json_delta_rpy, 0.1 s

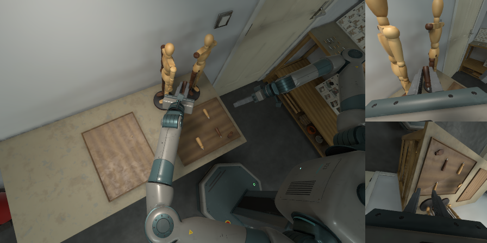R 508 -239 134, 39 38 -84, 13 88 46, 37. L 757 -18 278, 42 -83 -38, -86 -49 12, 21. Base. Camera 530 405 1028, 14 -35 -93, -73 -66 14

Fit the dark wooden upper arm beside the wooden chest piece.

{"left": {"position": {"x": -1.4, "y": -4.8, "z": 10.7}, "rotation": {"roll": -4.5, "pitch": -3.8, "yaw": 1.1}, "grip": 0.01}}
